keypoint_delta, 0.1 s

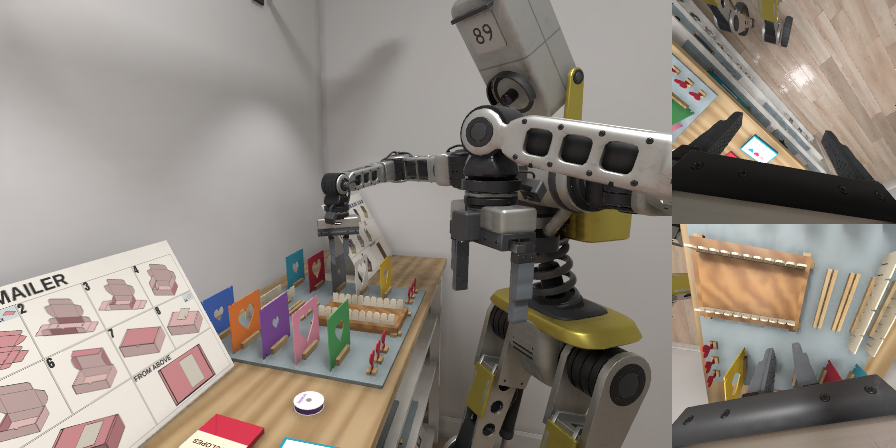R 5 293 1093, 4 100 2, -100 4 -2, 24. L 192 189 509, 0 100 0, 27 0 -96, 110. Base. Camera 441, 0 17 98, 100 2 0

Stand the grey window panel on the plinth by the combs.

R495494517502500493502500506 L500500500 B500500500
